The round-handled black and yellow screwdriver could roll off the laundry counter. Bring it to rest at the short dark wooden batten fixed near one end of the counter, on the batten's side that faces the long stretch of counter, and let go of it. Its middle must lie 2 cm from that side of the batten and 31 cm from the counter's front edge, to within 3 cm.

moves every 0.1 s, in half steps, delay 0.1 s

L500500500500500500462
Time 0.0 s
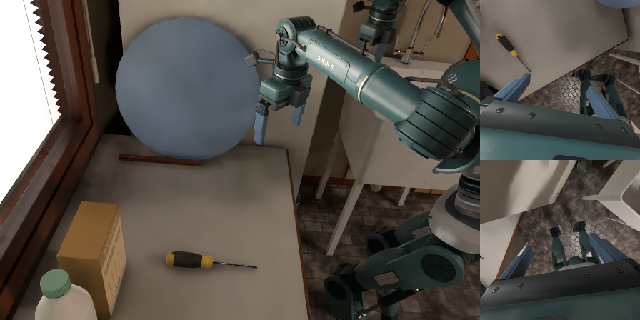C538 R599614511501600500570499571110e658566556 L532620433500600501572499570110e575570370

L491504491500496502500
L476510476502490502500
L457522459502482504500
L442532446503476508500
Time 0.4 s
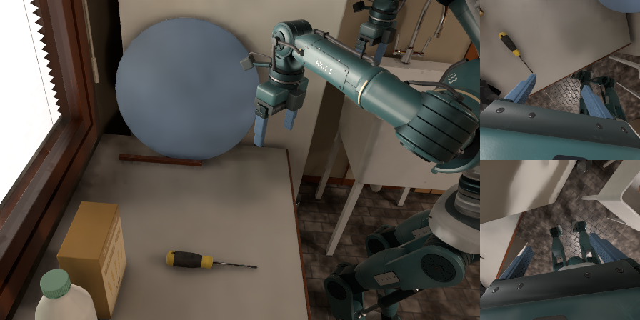C538 R599614511501600500570499571110e658566556 L527623428499600502566500575080e575571369

L434540439503472508500
L432544437503472508500e505512490
L434552439503472510500e500510494
L436558441503470510500e496512496
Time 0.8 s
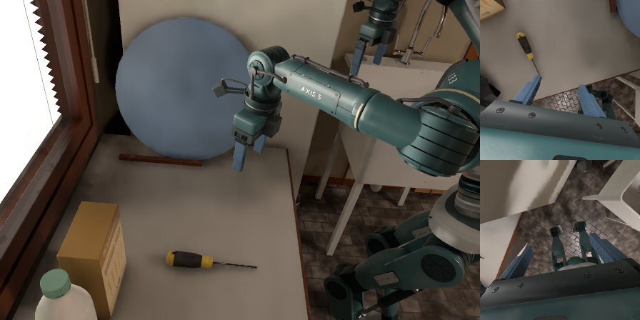C538 R599614511501600500570500571110e658566556 L512632415492600504550501587072e576575366

L440562444503470510500
L442566444501470510500
L444568446501470508500
L447572448503472508500
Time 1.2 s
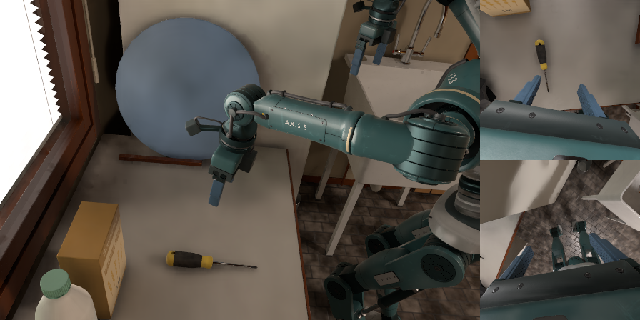C538 R599614511501600500570500571110e658566556 L500646403485599503529501596072e573579366

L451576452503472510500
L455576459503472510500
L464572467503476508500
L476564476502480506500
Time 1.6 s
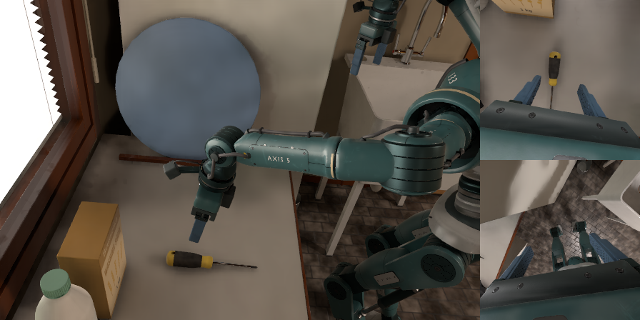C538 R599614511501600500570500571110e658566556 L490662394478598503510500599072e569586366

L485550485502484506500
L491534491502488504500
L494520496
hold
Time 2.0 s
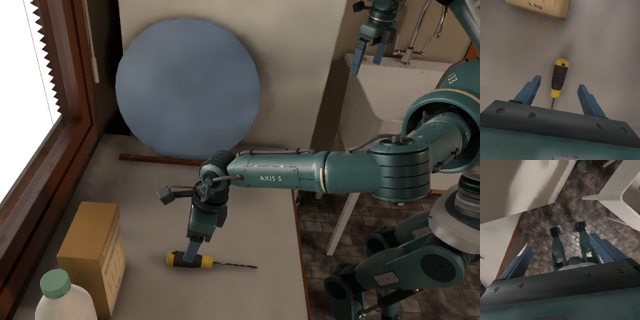C538 R599614511501600500570499571110e658566556 L488670392476597501501499600072e567589367

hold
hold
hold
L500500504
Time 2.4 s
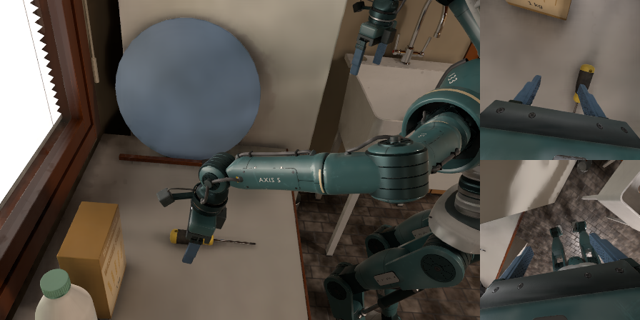C538 R599614511501600500570499571110e658566556 L488670392476597501501499600072e567589367

L498500524
L497502546500498500500
L498504554
L501504548
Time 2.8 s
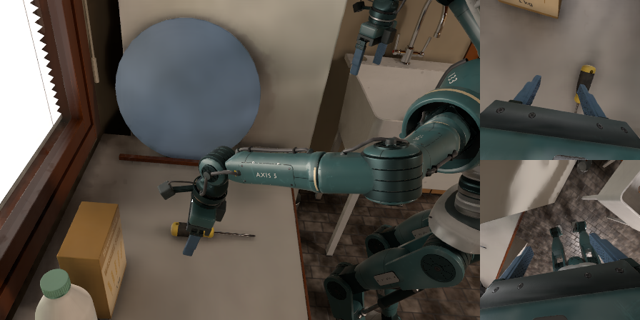C538 R599614511501600500570499571110e658566556 L487670399476597501500499600072e565592368

L500502530
L499500510500500502500
hold
hold
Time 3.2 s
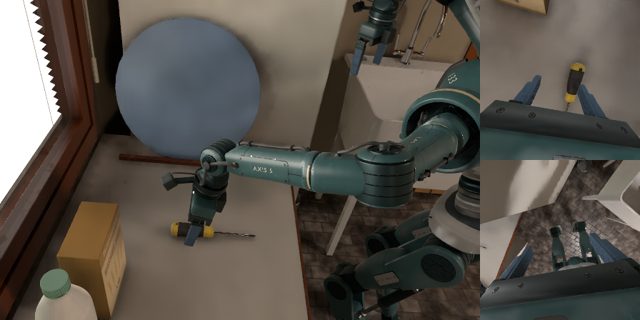C538 R599614511501600500570499571110e658566556 L487671403475597501500499600072e564594368

L501500520500498500500
L499506542
L499526550500498498500
L499544544500496498479
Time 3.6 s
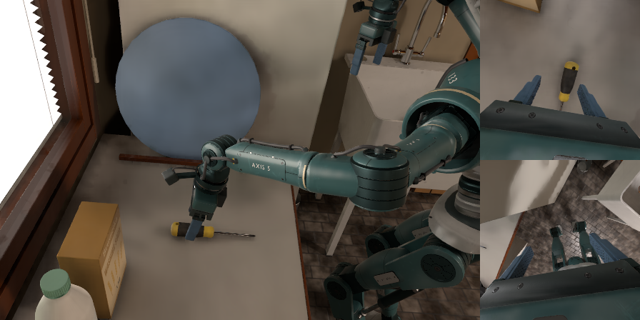C538 R599614511501600500570499571110e658566556 L487673410475597501499499600072e561599370

L498550528
L497548512
L500538502
L500524498
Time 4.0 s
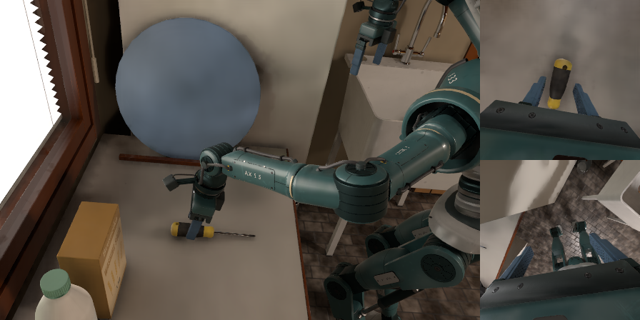C538 R599614511501600500570499571110e658566556 L487683414476597500498499600051e559606372

L500512500
L500504500
hold
L500498500500500500460
L500500500500500500460
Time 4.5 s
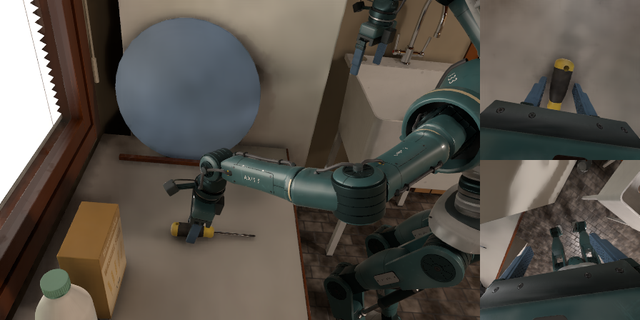C538 R599614511501600500570499571110e658566556 L487684414476597500498499600051e559607372

L500500500500500500460
L500500500500500500460
hold
hold
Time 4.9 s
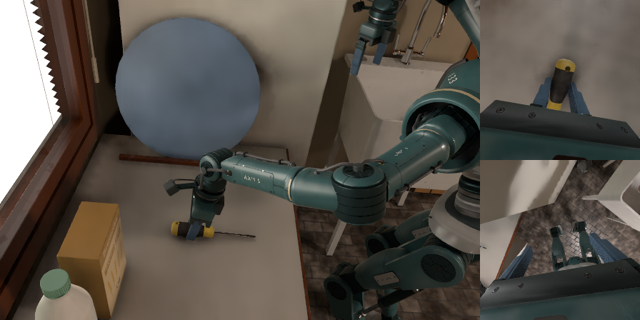C538 R599614511501600500570499571110e658566556 L487684413476597500498499600033e559607372

L500498500
L500484500
L500466502
L498452506
L497450508
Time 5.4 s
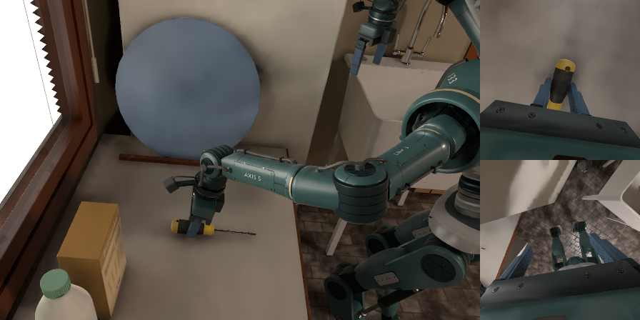C538 R599614511501600500570499571110e658566556 L487681414476597501498499600033e559605372

L497458510
L497470512
L499484508
hold
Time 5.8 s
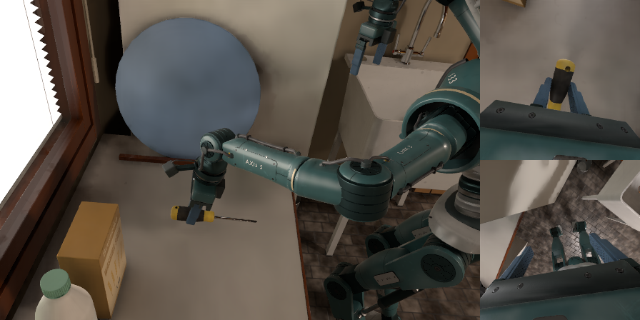C538 R599614511501600500570499571110e658566556 L486672416476597500498499600033e559604371

hold
hold
L490498525504500500500
L478494551506502500500
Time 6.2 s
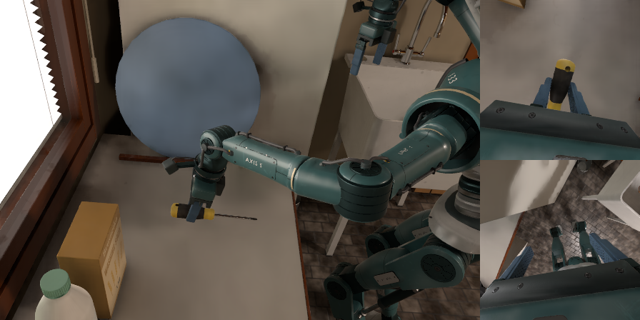C538 R599614511501600500570499571110e658566556 L486671416476597501498499600033e559604371

L469494574510502499500
L464494588512500501500
L459496599514500501500
L457496603514502501500
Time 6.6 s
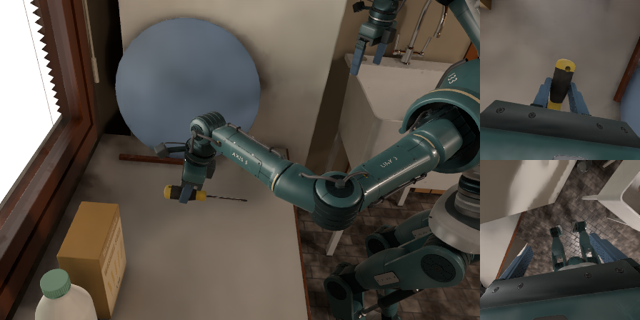C538 R599614511501600500570499571110e658566556 L478670435476597510499490599033e552623385

L459500603516502501500
L461504602516500501500
L461512596514500501500
L464520588512502501500
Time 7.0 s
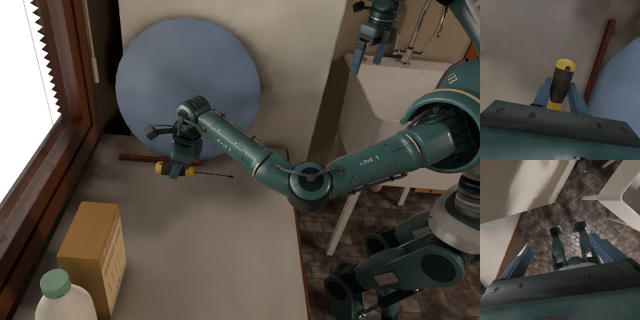C538 R599614511501600500570499571110e658566556 L471670454476595520499480598033e546630400

L471530572508500503500
L478536559504500502500
L487538539
L494536526
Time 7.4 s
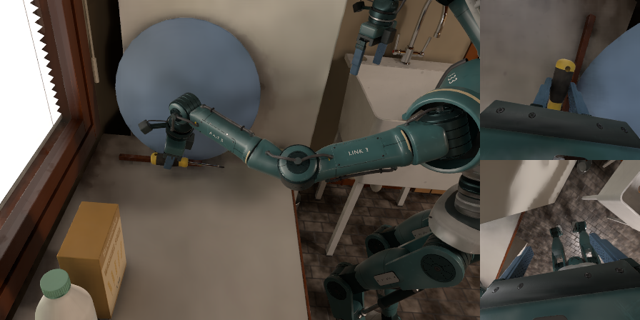C538 R599614511501600500570499571110e658566556 L465677469476594524500475597033e544632417

L499528512
L500518504
hold
hold
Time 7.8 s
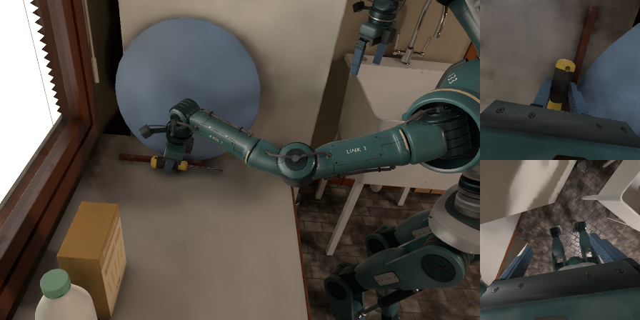C538 R599614511501600500570499571110e658566556 L465682471476594524500475597033e544634421

hold
L500500500500500500514
L500500500500500500509
hold
hold
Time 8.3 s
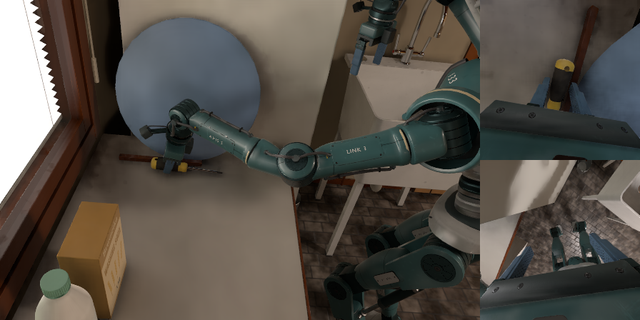C538 R599614511501600500570499571110e658566556 L465682471476594524500475597043e544634421

L500492498
L500476496
L503452486
L508434474
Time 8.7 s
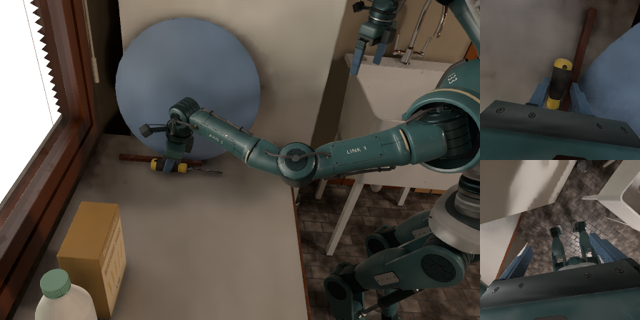C538 R599614511501600500570499571110e658566556 L465679471476594524500475597042e543632419

L519424463500500500540
L531426454500500500540e503478430
L538438449500500498540
L540456449500500498540
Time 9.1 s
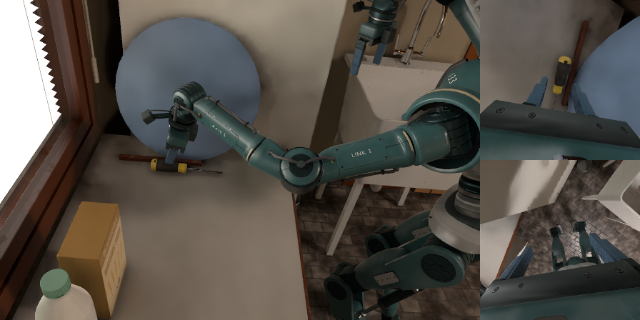C538 R599614511501600500570499571110e658566556 L469663463475594524500475597056e544628406

L535472458500500498540
L528482468500500498540
L519488479
L509496491
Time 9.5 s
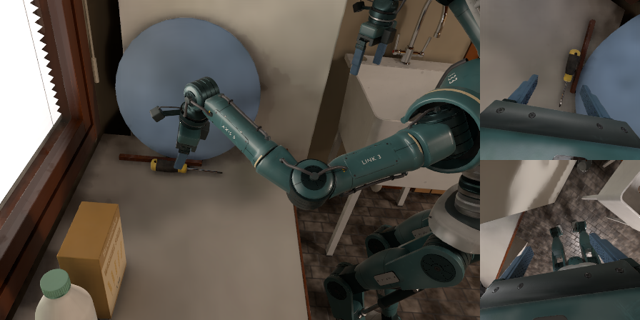C538 R599614511501600500570499571110e658566556 L476657455475594524500475597088e546627397

L502500498
L500500500500500500500
L500500500
hold
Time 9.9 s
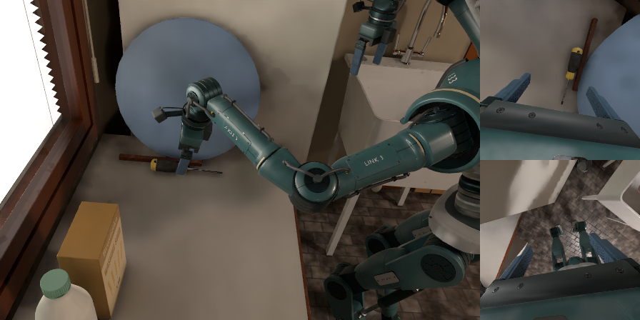C538 R599614511501600500570499571110e658566556 L477657454476594524500475597110e547626395

hold
hold
hold
hold
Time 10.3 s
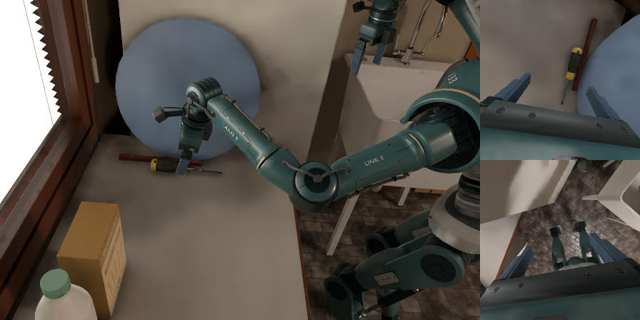C538 R599614511501600500570499571110e658566556 L477657454476594524500475597110e547626395

hold
hold
hold
hold
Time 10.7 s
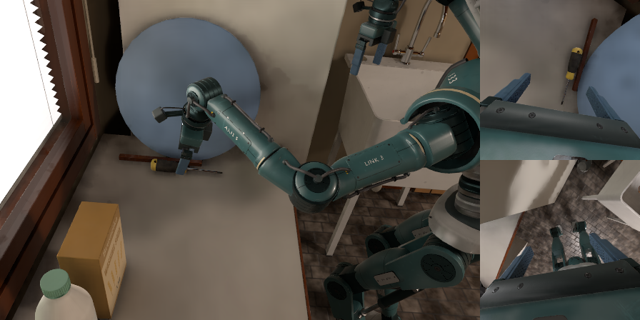C538 R599614511501600500570499571110e658566556 L477657454476594524500475597110e547626395

done
